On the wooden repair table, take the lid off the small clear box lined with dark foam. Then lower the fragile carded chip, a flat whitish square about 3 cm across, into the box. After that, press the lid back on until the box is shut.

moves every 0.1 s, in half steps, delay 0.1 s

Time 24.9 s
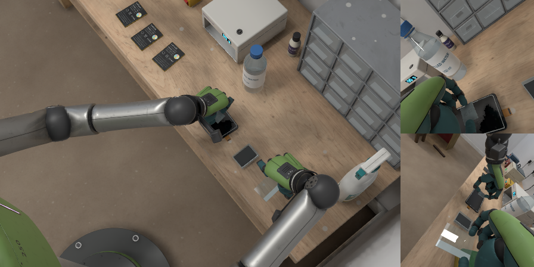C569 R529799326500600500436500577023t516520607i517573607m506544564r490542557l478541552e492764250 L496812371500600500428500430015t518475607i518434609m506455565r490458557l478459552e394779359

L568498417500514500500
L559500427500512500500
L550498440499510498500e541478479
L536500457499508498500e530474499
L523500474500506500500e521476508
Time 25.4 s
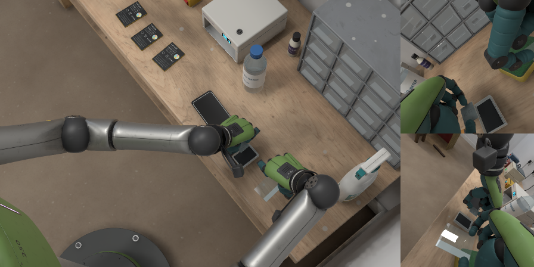C569 R529799326500600500436500577023t516520607i517573607m506544564r490542557l478541552e492764250 L511812353500600500421500438015t518475607i518434609m506455565r490458557l478459552e407774352

L513500485e511486506
hold
hold
hold
L500508500
L498518501e499496507
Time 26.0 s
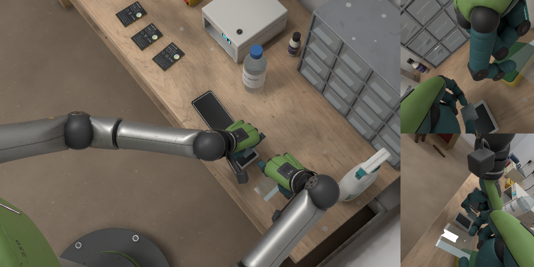C569 R529799326500600500436500577023t516520607i517573607m506544564r490542557l478541552e492764250 L512812351500600500420500439015t518475607i518434609m506455565r490458557l478459552e409772352

L498528501500498500500e498494514
L499532503e498498505
L500530500t499497498i501506497m500500499r500499500e498504496
L500524500
L500518500
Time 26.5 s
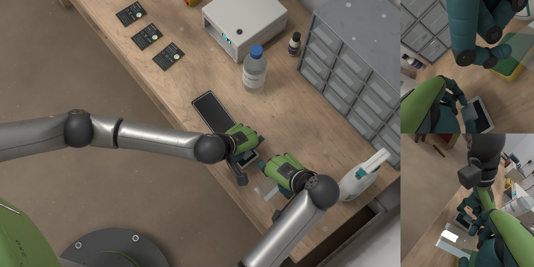C569 R529799326500600500436500577023t516520607i517573607m506544564r490542557l478541552e492764250 L512820351500600500421500439015t517475607i518434608m506455565r490458557l478459552e408772353

L500514500
L500508500
L500506500
L500506500
hold
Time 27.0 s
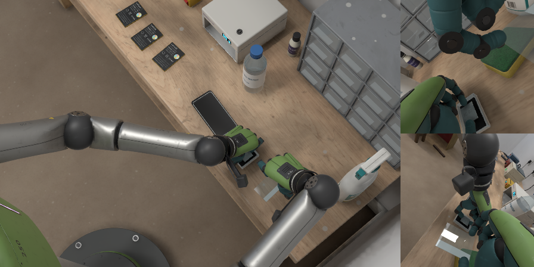C569 R529799326500600500436500577023t516520607i517573607m506544564r490542557l478541552e492764250 L512823352500600500421500439015t517475607i518434608m506455564r490458557l478459552e408773353

hold
L500500500
hold
hold
L500502500
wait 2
L500502500t499498499i501504498
Lt499499499i500502499
Lt500501500i500499500
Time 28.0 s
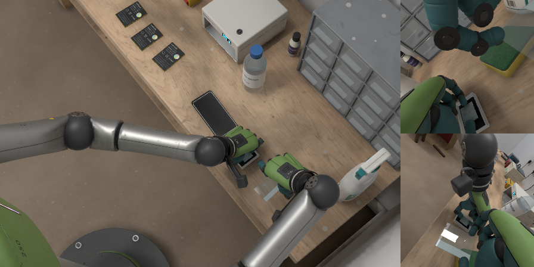C569 R529799326500600500436500577023t516520607i517573607m506544564r490542557l478541552e492764250 L512823352500600500421500439015t517475607i518434608m506455564r490458557l478459552e408773352

Lt500502500
Lt500503500i500498500
Lt500503500i500497500
Lt500504500i500496500
Lt500503501i499496501
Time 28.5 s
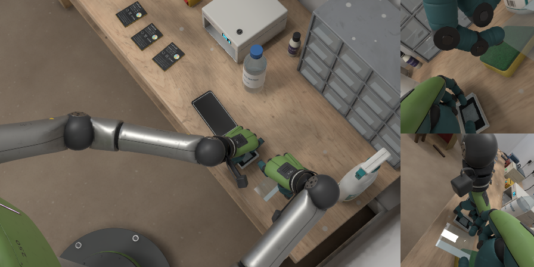C569 R529799326500600500436500577023t516520607i517573607m506544564r490542557l478541552e492764250 L512823352500600500421500439018t517477606i518432608m506455564r490458557l478459552e408773352

Lt500503501i499497501
hold
L500500500
hold
Lt500502501i500497500
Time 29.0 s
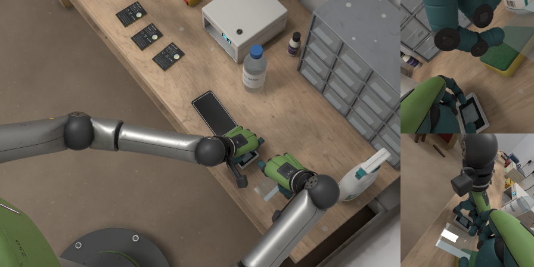C569 R529799326500600500436500577023t516520607i517573607m506544564r490542557l478541552e492764250 L512823351500600500421500439021t517479607i517430608m506455564r490458557l478459552e408773352

Li500497501
Lt499502502
Li499497501
L500494500
R500502504 L501486502
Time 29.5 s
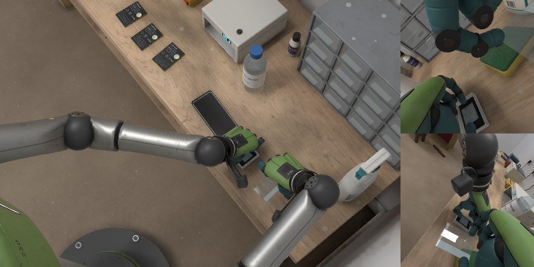C569 R529799326500600500436500577023t516520607i517573607m506544564r490542557l478541552e492764250 L512823351500600500421500439023t516480608i517428609m506455564r490458557l478459552e408773352

R491508519 L501466502t500501500m500500501r500500501l500500501
R482516537 L496444502t500497498i500501499m500501505r500501504l500501504
R475524555500502500500 L484426509i500502499m500500506
R471530566500504500500 L468420521m500500506r500500504l500500502
R469532571 L448430535m500500505r499500503l500500502e462494552
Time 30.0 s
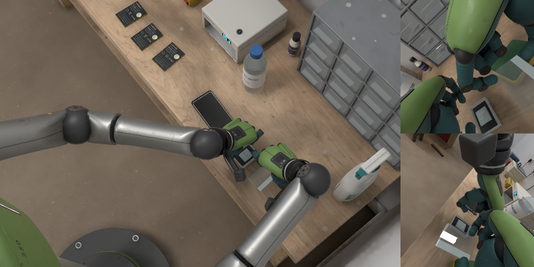C569 R524804337500600500437500578023t516520607i517573607m506544564r490542557l478541552e489764258 L508807354500600500421500439021t516478607i517429608m506456570r490459562l478460556e406771358

R469530571499504498500 L431448547e446500560
R473526561 L423460553r500500502l500500502e435504556
R478520547502502499500 L422464551t501500500r500500502e433504550
R485516535 L430470545m500500501l501500501e440500542
R489512525 L443476539r500501501
